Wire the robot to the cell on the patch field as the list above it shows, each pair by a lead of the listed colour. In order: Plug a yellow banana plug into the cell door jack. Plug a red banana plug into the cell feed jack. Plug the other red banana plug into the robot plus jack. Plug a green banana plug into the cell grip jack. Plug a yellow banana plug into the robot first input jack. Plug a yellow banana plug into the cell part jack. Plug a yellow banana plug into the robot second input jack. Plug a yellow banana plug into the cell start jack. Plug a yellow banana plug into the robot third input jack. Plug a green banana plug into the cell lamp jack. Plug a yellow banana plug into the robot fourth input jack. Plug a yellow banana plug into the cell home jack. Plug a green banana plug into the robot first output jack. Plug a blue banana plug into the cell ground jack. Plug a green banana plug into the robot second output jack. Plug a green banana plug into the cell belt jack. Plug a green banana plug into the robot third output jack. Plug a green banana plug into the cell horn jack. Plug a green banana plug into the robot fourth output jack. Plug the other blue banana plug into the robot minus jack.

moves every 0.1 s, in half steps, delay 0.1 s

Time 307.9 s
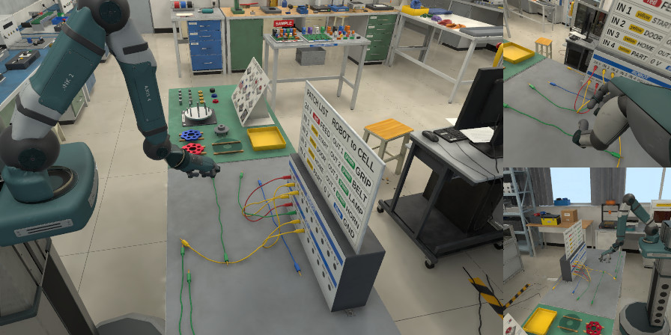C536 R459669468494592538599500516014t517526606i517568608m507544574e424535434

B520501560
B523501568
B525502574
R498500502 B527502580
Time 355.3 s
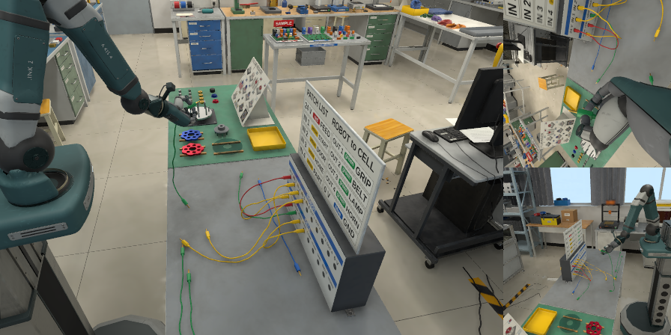C536 R449619498535503594533593485002t517535606i518557609m507545562e390518415

R492462430482524538500
R507472424485528534500
R524484419488530527500
R546498418492530515500
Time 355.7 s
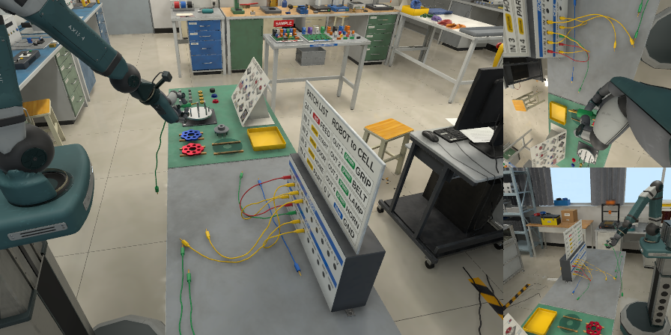C536 R450614482549521585506596473002t517535606i518557609m507545562e379515399

R563510416495528507500
R571520417498528502500
R575522418498528500500
R578522421498528500500
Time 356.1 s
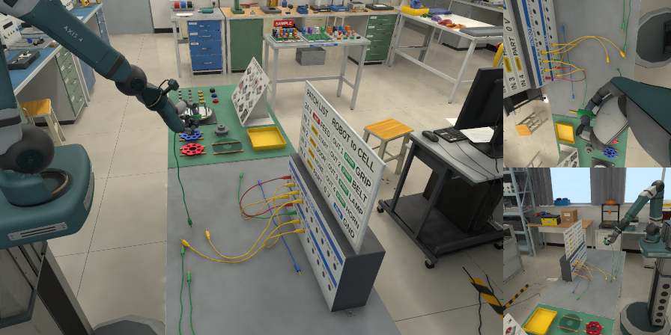C536 R462617466564524573498596471002t517535606i518558609m507545562e379515399

R584526423498526498500
R582548425495518491500
R576570426488508484500
R567594429483498477500
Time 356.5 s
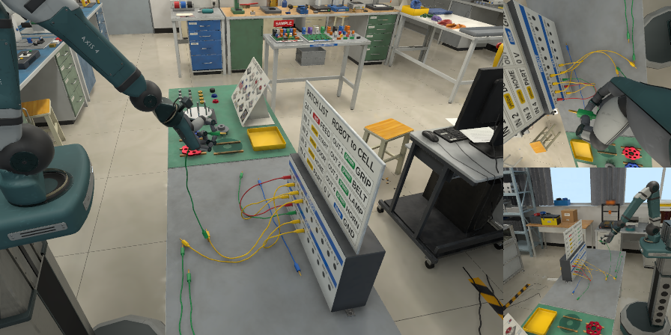C536 R478626452574522564499595469002t517535606i518558609m507545562e392517405

R560608436478490472500
R553618439474486472500
R551616441472486474500
R557618446471488480500
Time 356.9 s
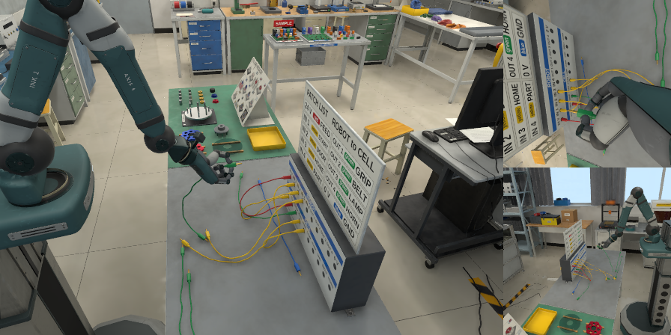C536 R488648441572519567519587454002t517535606i518558609m507545562e421529413

R562620452471490488500
R569618460472490496500
R574614462474490500500
R576612465475490502500
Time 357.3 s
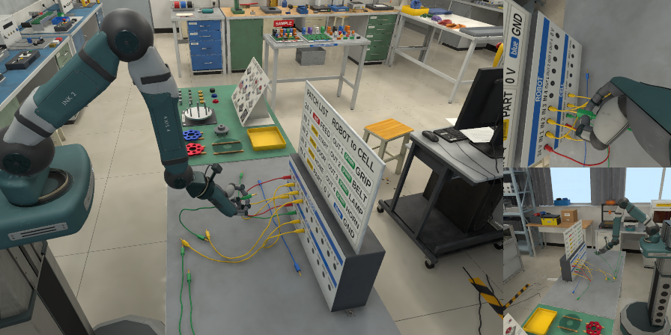C536 R502671434568528568527576441002t517535606i518558609m507545562e443549413

R576612467475490504500
R575612471477488507500
R574610475479488507500
R575598485483490508500
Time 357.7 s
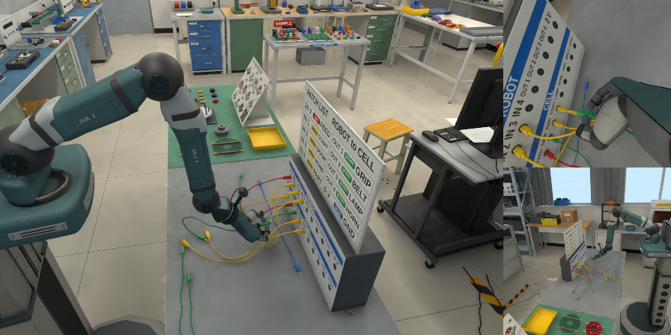C536 R516694429562541567529567432002t517535606i518558609m507545562e454569411

R576582493487492506500
R577560499491494505500
R574542503493496503500
R562526503
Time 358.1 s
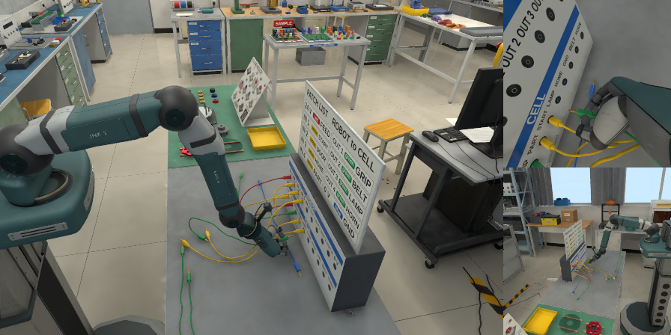C536 R531707429557547567530564429002t517535606i518558609m507545562e459584410

R544516502
R526508500
R512504498500500502500t502509495i502491494
Rt502505497i502494496
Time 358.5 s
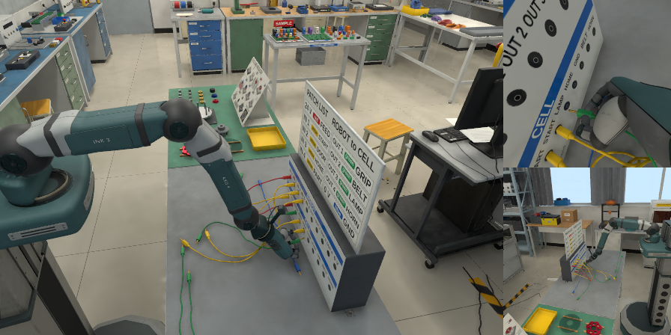C536 R538709430557548567530564429002t517535606i518558609m507545562e459589410

Rt501504498i501495497
hold
hold
hold
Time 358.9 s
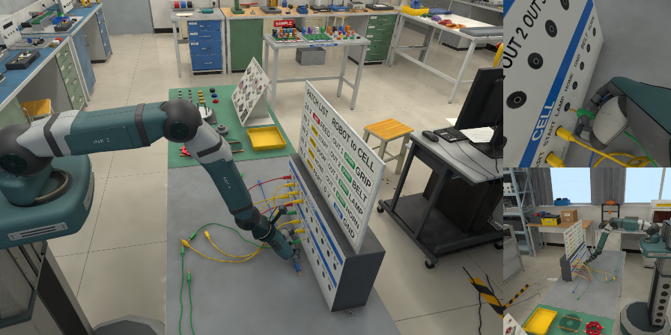C536 R538710430557548567529564429002t518534606i518557608m507545562e460589410

hold
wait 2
R504504499502502500500t501506498i501494497
R508506499504506503500
R508508501
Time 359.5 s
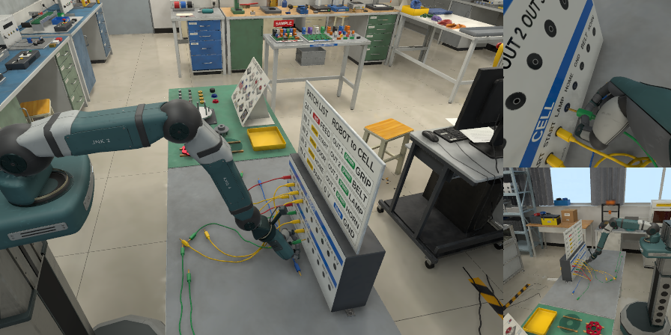C536 R539710430558548566528565429002t518534606i518557608m507545562e460590410

R506506501502502500500t500506497i501494496
R506504501
R508504501
R506506501
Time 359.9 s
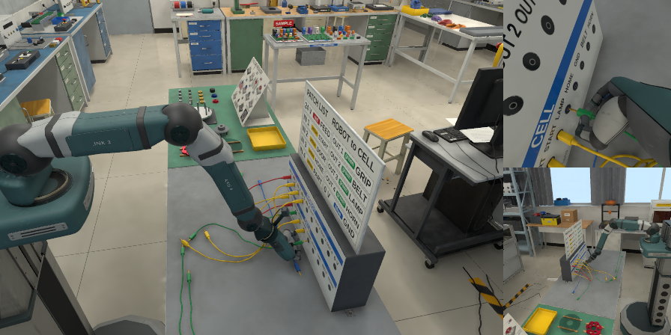C536 R540711430558547566527565429002t518534606i518557608m507545562e460591410

R506506501500500502500
R506500501499500508500
R504496501498500514500
R504492501497500520500t501507497i501493496
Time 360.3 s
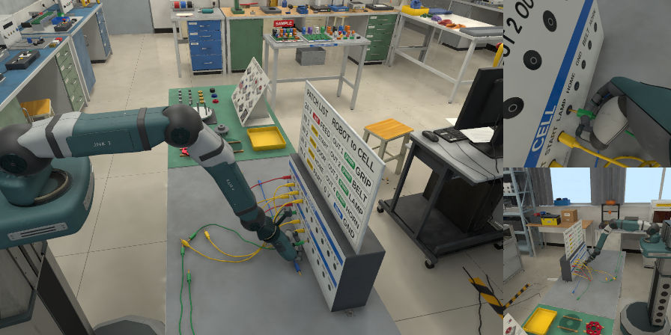C536 R541712430556551566524566429002t518534606i518557608m507545562e460591410

R504490501497500522500
R504488501497500520500
R502490500498500514500t502508497i502492496
R502496500499498508500t502509496i502491495
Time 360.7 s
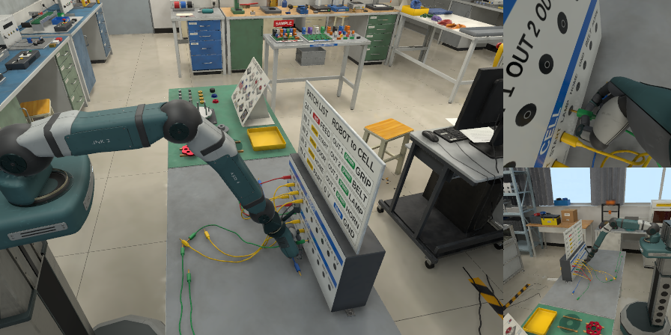C536 R541710430549559565515567428002t518534606i518557608m507545562e459589410

Rt502511495i502490494
Rt501509496i501491495
R500498500500500500500t501508496i501492496
Rt501506497i501494497
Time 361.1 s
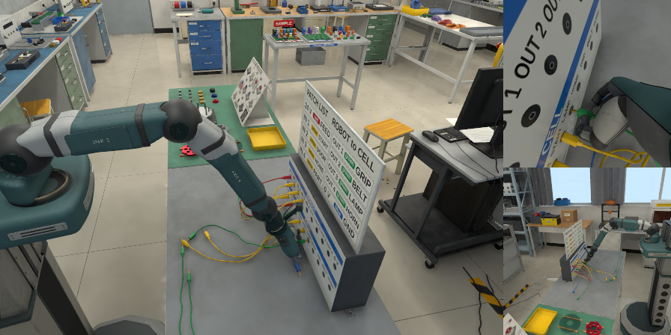C536 R541710430548560564514567427002t518535606i518557608m507545562e459589410

hold
R502500500t501507497i501493497
R506498503i502493496
R511496506502502500500
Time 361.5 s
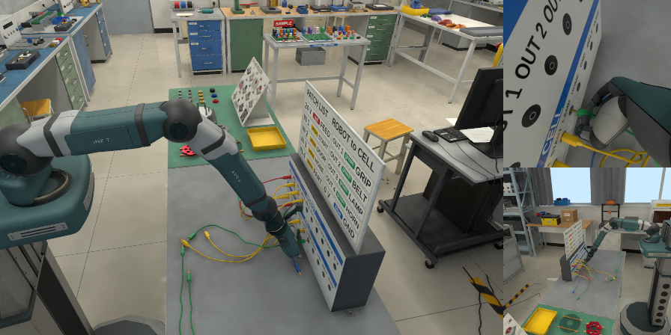C536 R541710430548560564514567427002t518534606i518557608m507545562e459589410

R515496506t501509496i502491495
R517496507502502500500t501511495i501489494
R517496509t502513493i502487492
R519496509500500500500t503514492i503486491
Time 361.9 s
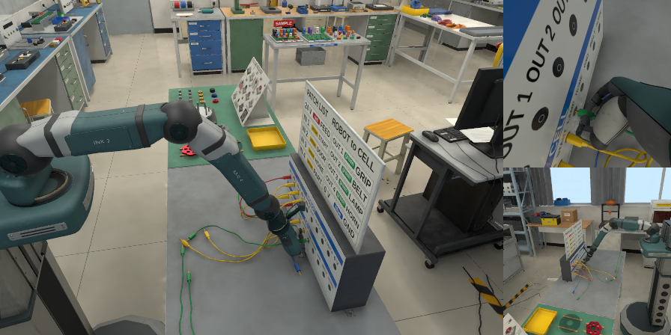C536 R543710431548560564512568428002t517535606i518558608m507545562e460590410

R519496507t503516491i503484490
R519496505i504483489
R518496503
R514498502
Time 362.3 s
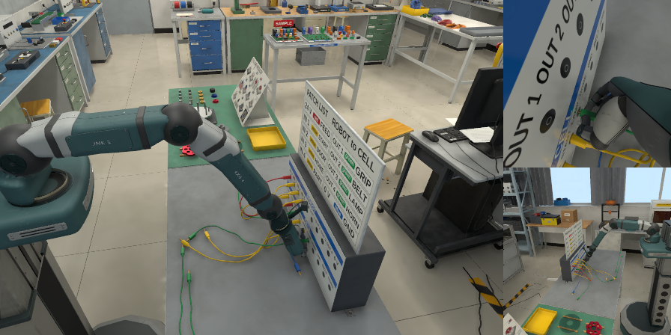C536 R545710431548560564512568428002t517535606i518558608m507545562e460591410

R510498503
R509498505
hold
R510496503
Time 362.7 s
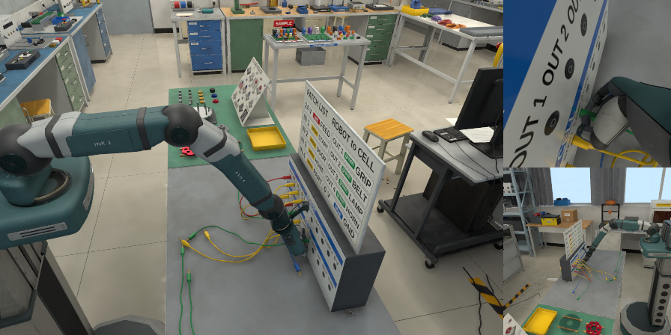C536 R546710431548560564513568428002t517535606i518558608m507545562e460592410

R504496503
R496498501
R494498501
hold
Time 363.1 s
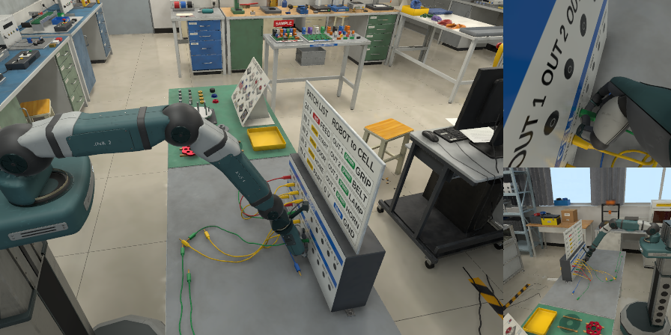C536 R545710431548559564513568428002t518535606i518558608m507545562e460591410

hold
Rt502513493i503486491
Rt501505498i501494497
Rt500499500i500501500
Rt500497500i500503500
Rt499494501i499505500
Rt499491501i499509499m500499505
